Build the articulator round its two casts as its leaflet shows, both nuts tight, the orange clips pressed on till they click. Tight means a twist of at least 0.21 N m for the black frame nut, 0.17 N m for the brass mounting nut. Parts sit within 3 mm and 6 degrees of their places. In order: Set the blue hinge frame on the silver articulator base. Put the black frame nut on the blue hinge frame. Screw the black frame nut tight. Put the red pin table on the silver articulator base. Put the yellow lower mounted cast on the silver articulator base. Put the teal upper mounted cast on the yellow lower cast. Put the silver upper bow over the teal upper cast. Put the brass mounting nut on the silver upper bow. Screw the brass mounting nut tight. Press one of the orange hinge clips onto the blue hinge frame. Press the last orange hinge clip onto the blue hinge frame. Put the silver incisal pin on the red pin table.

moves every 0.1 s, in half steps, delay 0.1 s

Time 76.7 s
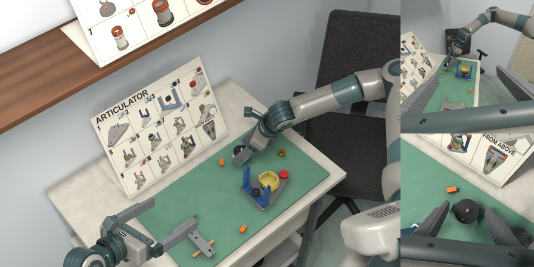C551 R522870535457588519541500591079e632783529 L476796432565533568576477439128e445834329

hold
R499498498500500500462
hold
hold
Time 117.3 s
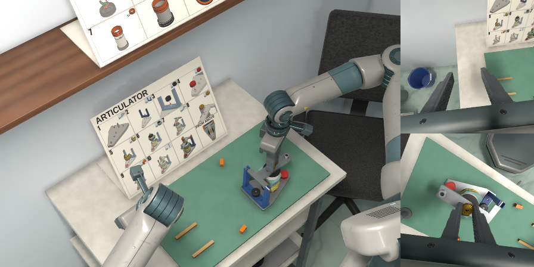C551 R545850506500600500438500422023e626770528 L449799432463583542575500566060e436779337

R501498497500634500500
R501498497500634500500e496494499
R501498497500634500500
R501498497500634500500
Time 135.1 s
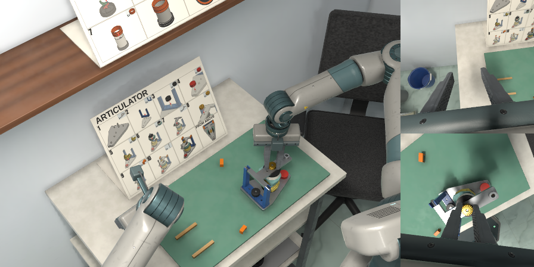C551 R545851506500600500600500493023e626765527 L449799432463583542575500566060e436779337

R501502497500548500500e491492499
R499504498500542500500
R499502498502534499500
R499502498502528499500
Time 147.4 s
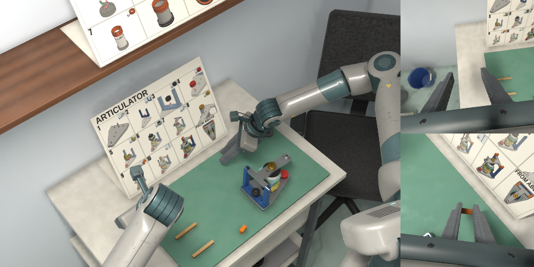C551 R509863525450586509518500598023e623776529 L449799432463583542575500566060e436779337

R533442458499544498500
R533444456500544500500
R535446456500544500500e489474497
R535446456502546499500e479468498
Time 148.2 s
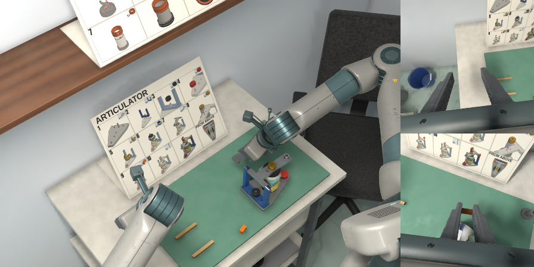C551 R521845512462586533565500576023e620768528 L449799432463583542575500566060e436779337

R531468463500536500500
R521490473499526498500
R512510484
R506516492
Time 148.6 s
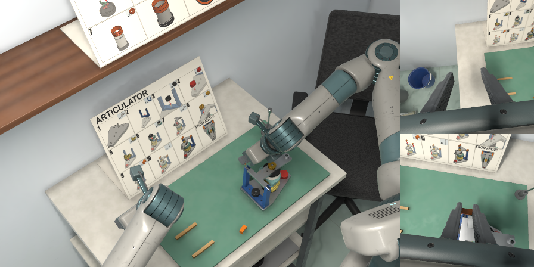C551 R525842507468587538577500564023e614765528 L449799432463583542575500566060e436779337

R503510497
hold
hold
hold
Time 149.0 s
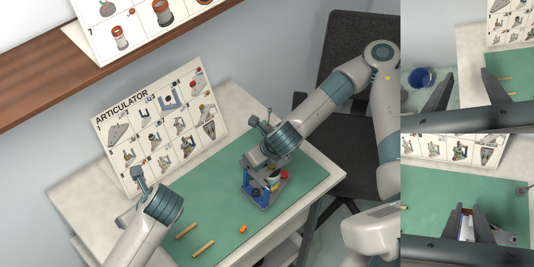C551 R525844507469587538577500563023e614765528 L449799432463583542575500566060e436779337

hold
R499508498
R499516498500502500500
R499522498
R501520497
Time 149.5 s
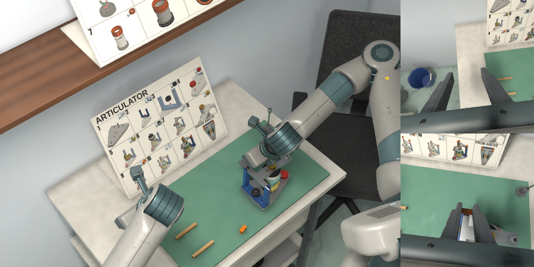C551 R525846507469587539578500563023e613767528 L449799432463583542575500566060e436779337

R501516497
R501514497
R501512497
R501512497
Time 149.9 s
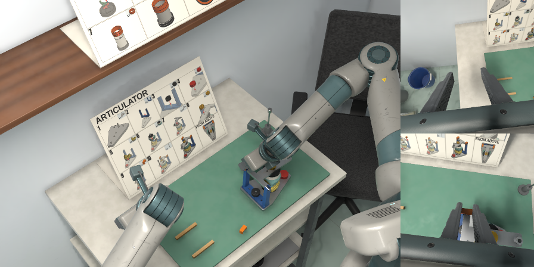C551 R525849507469587539578500563023e612769529 L449799432463583542575500566060e436779337

R501510497
R501510497e492504500
Re494500500
R499510498500500500500
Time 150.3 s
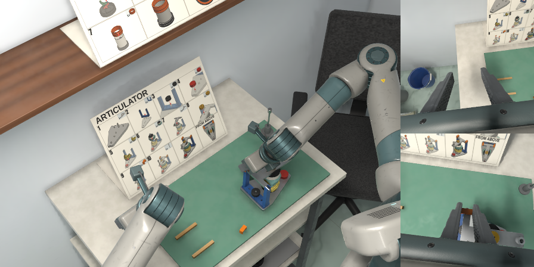C551 R525850506469586539578500563023e612769529 L449799432463583542575500566060e436779337

hold
hold
hold
R499506498
R499504498
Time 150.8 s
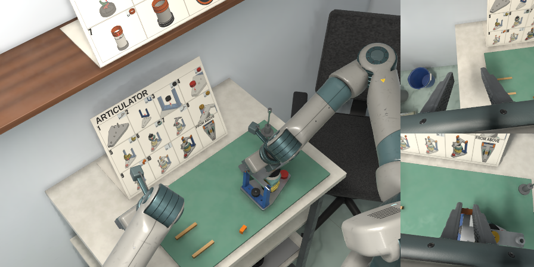C551 R525850506468586540578500563023e612768529 L449799432463583542575500566060e436779337

R499500498
R499498498
hold
hold
R499496498500500500516
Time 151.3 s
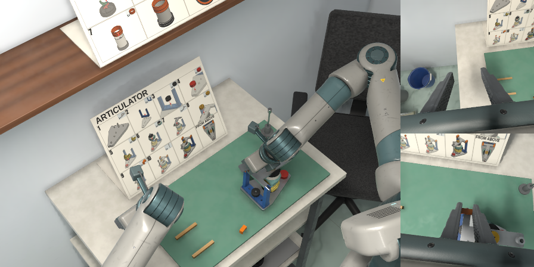C551 R525850506469587539578500563023e612768529 L449799432463583542575500566060e436779337

hold
hold
hold
R501494497
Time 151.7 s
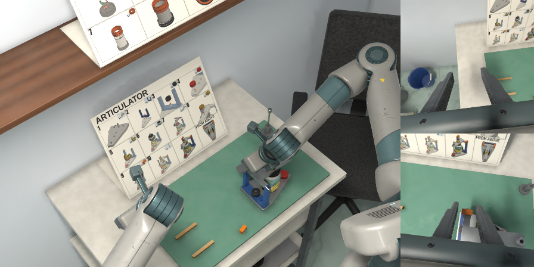C551 R525850507469587539578500563039e612768529 L449799432463583542575500566060e436779337

R505480494
R505462490500498500500
R502446485500490500500
R496444480499478498500e521470494
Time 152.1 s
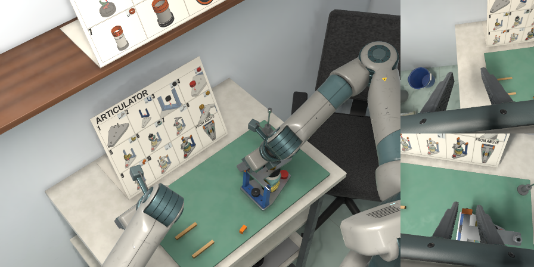C551 R525845506468587538577500564039e613766528 L449799432463583542575500566060e436779337

R490458476499466498500
R487480473499458496500
R489500470499454496500
R490508468497452497500
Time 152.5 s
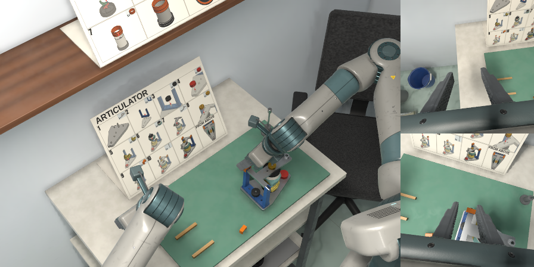C551 R523840501462588530561499579039e618764527 L449799432463583542575500566060e436779337

R493514464497452499500e528512502
R496516461497450499500
R500518458497450499500
R502520458499452496500
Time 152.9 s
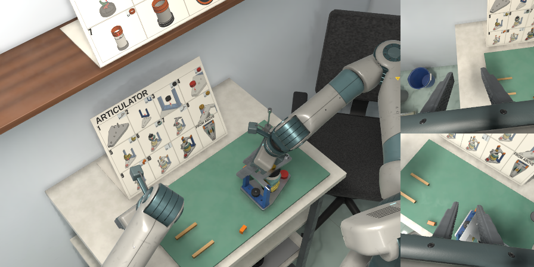C551 R522843496457588518536499593039e622766528 L449799432463583542575500566060e436779337

R505524455499452496500
R507524454499452496500
R508524451497450497500e509510501
R510522451497452497503
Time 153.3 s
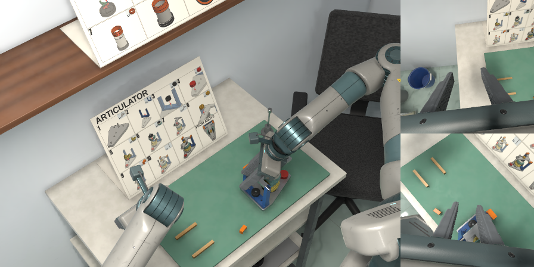C551 R523848488456590504508499600039e624769528 L449799432463583542575500566060e436779337

R505522455499452496500
R502522460501452496495
R499524463501450496500
R500524465501450497500e480500502
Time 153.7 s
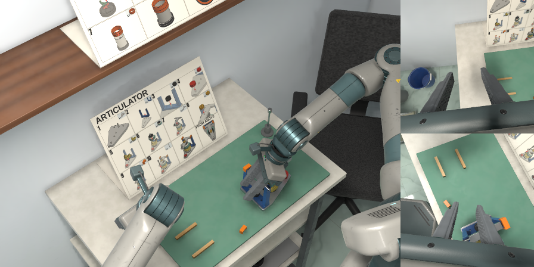C551 R524852481459591492480500598038e623770528 L449799432463583542575500566060e436779337

R500522465501452497500
R500520465501452497500
R498522467501452496500
R498522467501450496500
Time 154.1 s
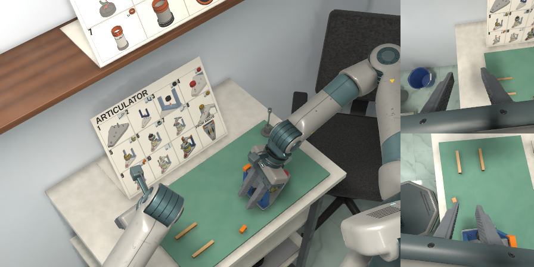C551 R523856476464591481453500588038e618770529 L449799432463583542575500566060e436779337

R500524466501450497500
R500522466501452497500
R501522468502454499500e454502500
R501518470501458497500
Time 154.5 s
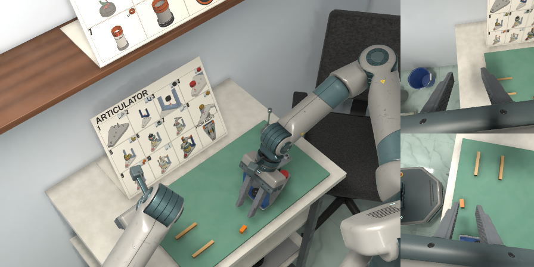C551 R523860471472592473430500571038e612771529 L449799432463583542575500566060e436779337

R501514477502468499500
R501510483502476499500
hold
hold
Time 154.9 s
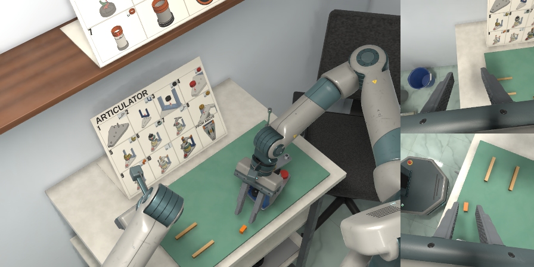C551 R523862468478593470419500559038e607771529 L449799432463583542575500566060e436779337

hold
hold
R499514496
R498530492
R495552489
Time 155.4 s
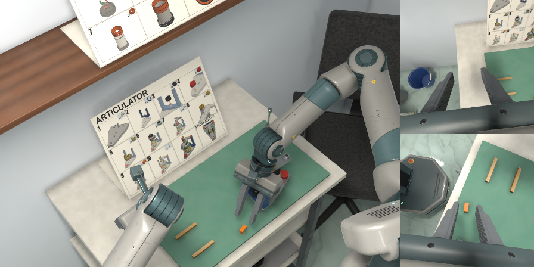C551 R523864467478593470419500558038e606772529 L449799432463583542575500566060e436779337

R495562489
R495560489
R497546490e475524499
R500526492e480512498
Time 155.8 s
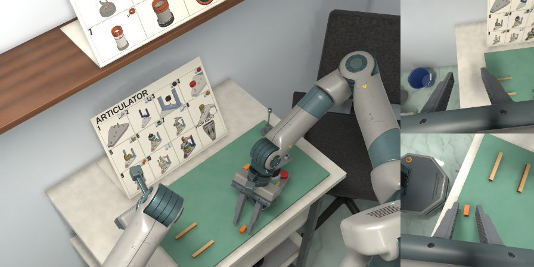C551 R522874466478593470419500558038e601777529 L449799432463583542575500566060e436779337

R501510496
hold
hold
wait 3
R500500500
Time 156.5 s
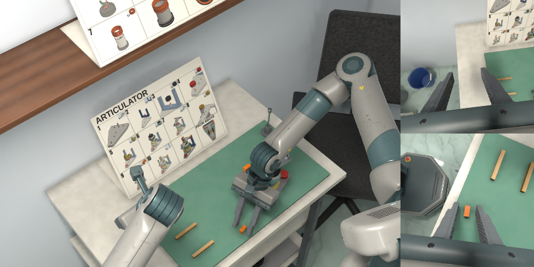C551 R522876466478593470419500559038e601778529 L449799432463583542575500566060e436779337

hold
hold
hold
R501498497500500500462
hold
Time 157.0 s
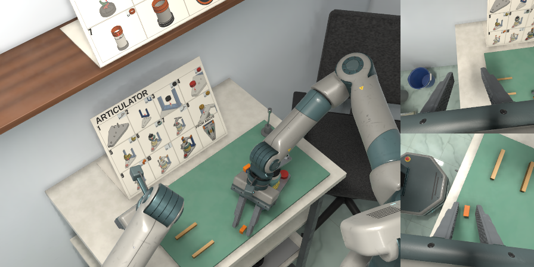C551 R521876466478593470419500559036e601778529 L449799432463583542575500566060e436779337

hold
hold
R502494499
R502478499
R502456499
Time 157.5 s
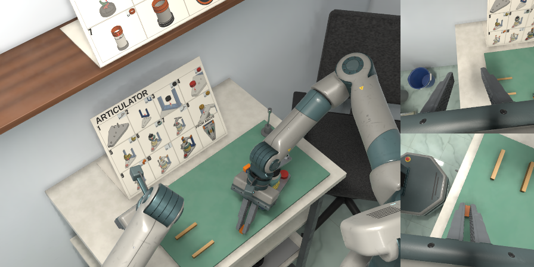C551 R522876466478593470419500559011e601777529 L449799432463583542575500566060e436779337

R504426499
R508402504500502500500e530450495
R523390520499508498500e557446495
R538388541499516498500e586452494
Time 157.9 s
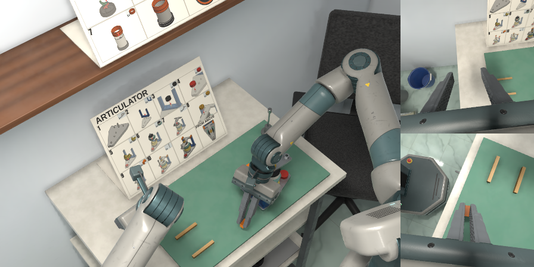C551 R522863467477593470419499559011e607770529 L449799432463583542575500566060e436779337

R556398560499524498500
R569410573500528500500
R572426578500530500500
R569442575500528500500
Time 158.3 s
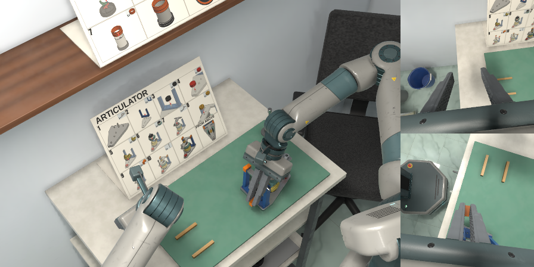C551 R531847477473593473428500570011e629768527 L449799432463583542575500566060e436779337

R550474554501522497500
R529502533
R512514513501506497500
hold
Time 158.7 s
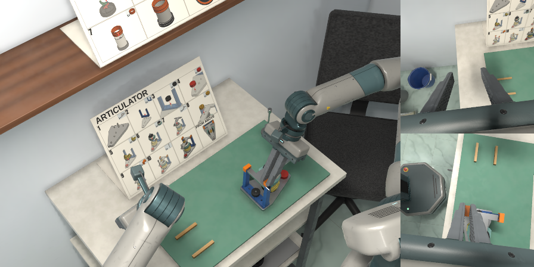C551 R539842486471593476437500577011e640771525 L449799432463583542575500566060e436779337

hold
hold
hold
hold
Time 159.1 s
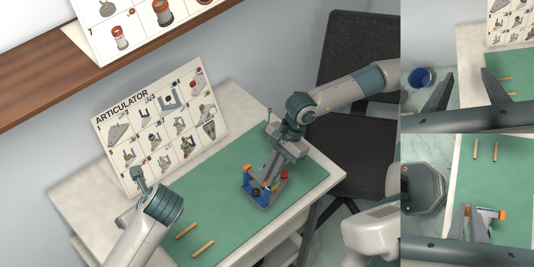C551 R540843487471593477437500578011e641771525 L449799432463583542575500566060e436779337

R499508496
R499516496
R501522496e492500502
R501520496
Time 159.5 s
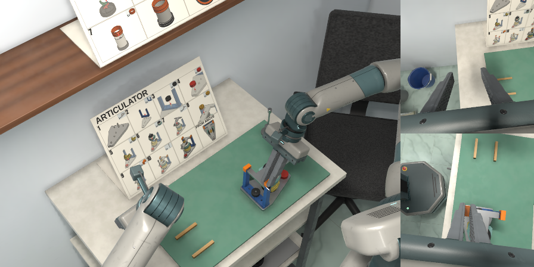C551 R540845486471593477437500578011e640772526 L449799432463583542575500566060e436779337

R501518497
R501516497
R501512497
R501510497
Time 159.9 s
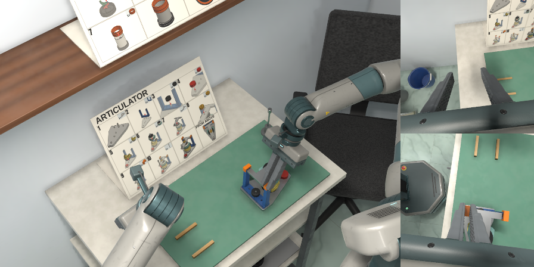C551 R540849486471593476437500578011e640772526 L449799432463583542575500566060e436779337

R501510497
R501510497
R501510497
hold
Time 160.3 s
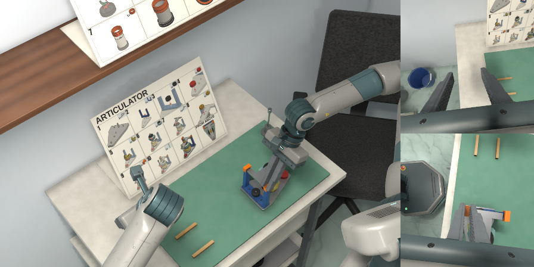C551 R540850486470593477437500578011e640773526 L449799432463583542575500566060e436779337

hold
R501506497
R501504497
R501500497
R501498497
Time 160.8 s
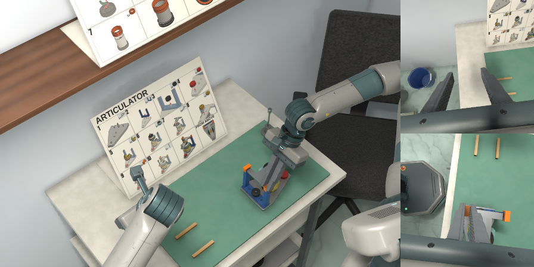C551 R540849486471593476437500578011e640773526 L449799432463583542575500566060e436779337

hold
hold
R501498497500500500516
hold
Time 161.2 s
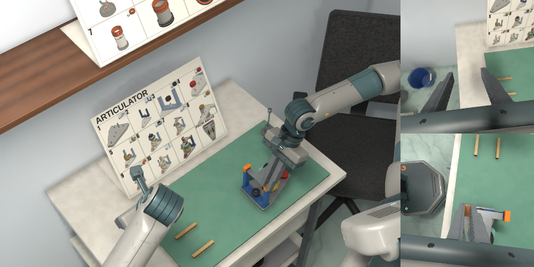C551 R540849486471593476437500578012e640773526 L449799432463583542575500566060e436779337

hold
hold
R501494497
R504480499
R506464506500502500500
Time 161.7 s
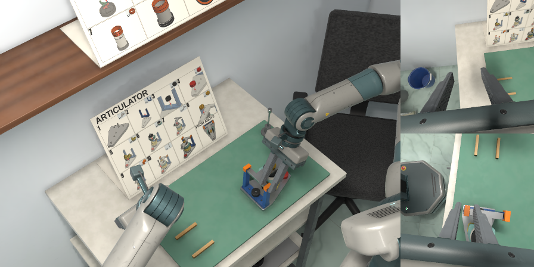C551 R540849486471593476437500578027e640773526 L449799432463583542575500566060e436779337

R511454530501510502504
R514454559499522504500
R515464583497534505500
R514476600495540506500
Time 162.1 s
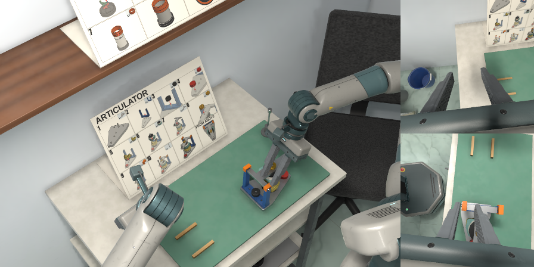C551 R541842493468592478443499582031e648774524 L449799432463583542575500566060e436779337

R512486607496544508500
R513492611497544509500
R513494611499546509500
R513494611499546509503
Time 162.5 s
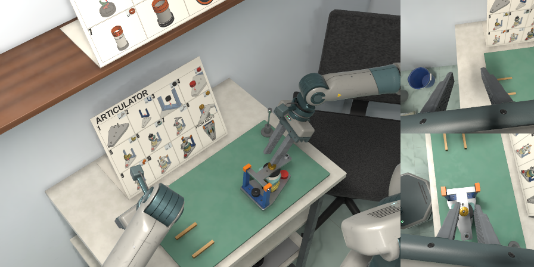C551 R543840511459590485466500594031e657780520 L449799432463583542575500566060e436779337

R513494611499546509500
R513492611500546508500
R513492611500546508500
R513492611502546508503
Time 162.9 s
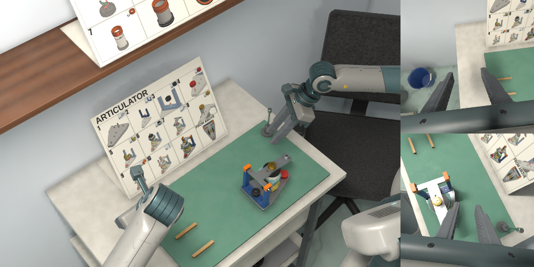C551 R546839530452588496492501600034e662783518 L449799432463583542575500566060e436779337

R514494613503546510500
R515494610503544510500
R513492605503542510500
R514494594502538508500
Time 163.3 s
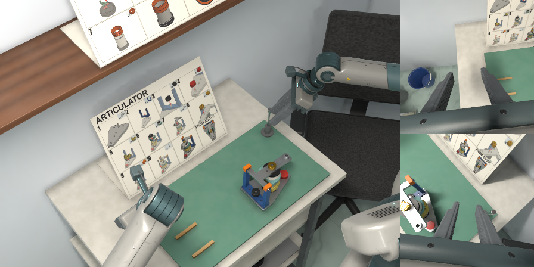C551 R548839550448585509518500598037e664785517 L449799432463583542575500566060e436779337

R510494574504530505500
R508494552503522503504e494492502
R504494528e494492500
R503496510503506501497e496492499
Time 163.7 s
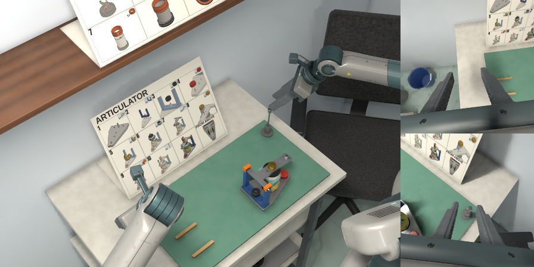C551 R550838562448583519534500594041e664784517 L449799432463583542575500566060e436779337

hold
hold
hold
hold
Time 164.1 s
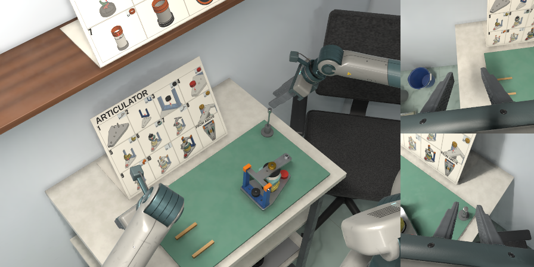C551 R550838563448583520536500593038e664784517 L449799432463583542575500566060e436779337

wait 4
R501496496
hold
hold
R496510499
R492526500
R486548502
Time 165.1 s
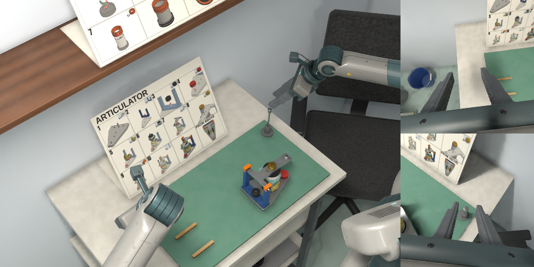C551 R549840563448583520536500593038e664784517 L449799432463583542575500566060e436779337

R482560503
R484556503
R490544501
R494524500
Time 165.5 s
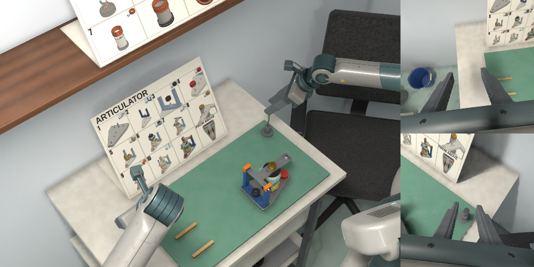C551 R547850564448583520536500593038e661784519 L449799432463583542575500566060e436779337

hold
hold
hold
R501498497500500500462
hold
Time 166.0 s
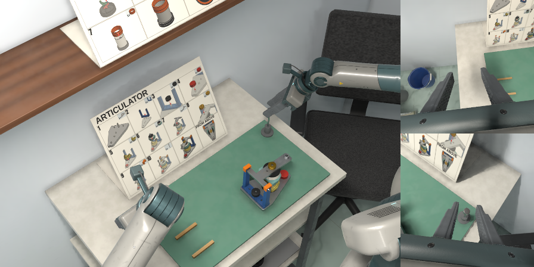C551 R546851564448583520536500593038e660784519 L449799432463583542575500566060e436779337

hold
hold
R501494496
R501478496
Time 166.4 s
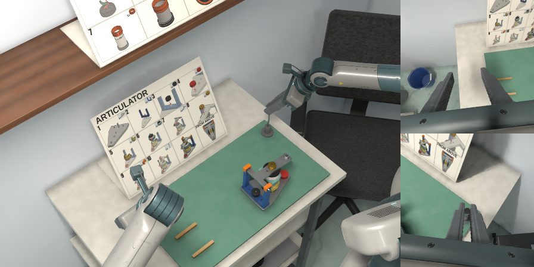C551 R546851564448583520536500593013e660784519 L449799432463583542575500566060e436779337

R499454496
R499424498
R500400494
R504384480500498500500
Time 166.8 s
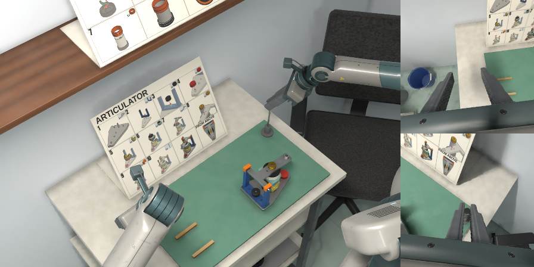C551 R546841564448583520536500593013e661783519 L449799432463583542575500566060e436779337

R509382460500494500500
R514396429500488500500
R517414400500484500500
R523438378500480500500
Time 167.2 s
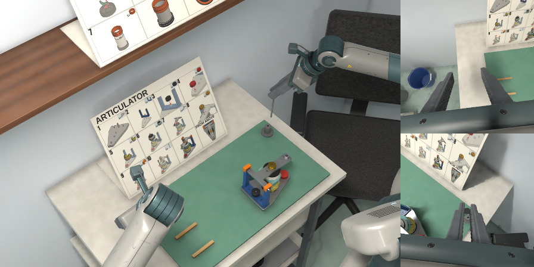C551 R548823555447583518531500595013e664782517 L449799432463583542575500566060e436779337

R525454365500478500500
R528466360499478498500
R527472358497478499500
R525478365497478499500
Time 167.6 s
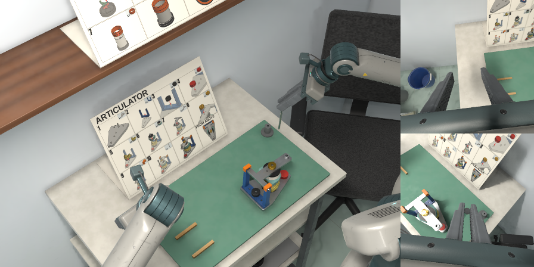C551 R552817533445583512520499598013e670786514 L449799432463583542575500566060e436779337

R521486378498480501500
R517504411497486499500
R509520447497490499500
R505522475
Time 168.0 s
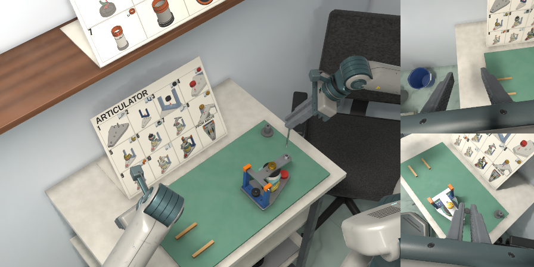C551 R555816517445583506511500599013e673788512 L449799432463583542575500566060e436779337

hold
hold
hold
hold
R501504496
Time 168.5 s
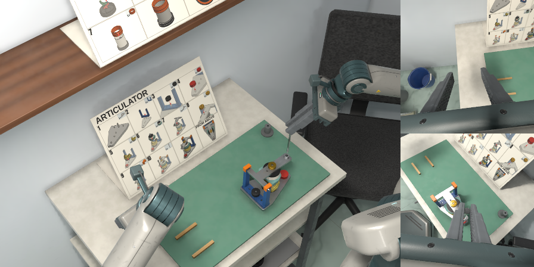C551 R556818516445583505510500600013e674789511 L449799432463583542575500566060e436779337

R500512494503502501500
R500516494
R501516496
R501514496
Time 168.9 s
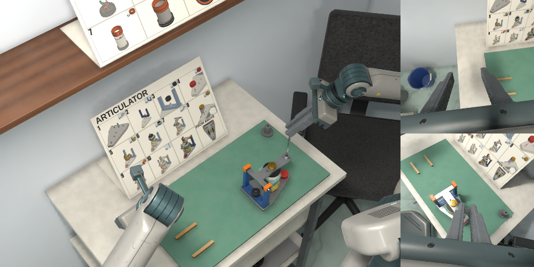C551 R555821515444583506510499599013e674789511 L449799432463583542575500566060e436779337

R499512498
R499508498
hold
hold
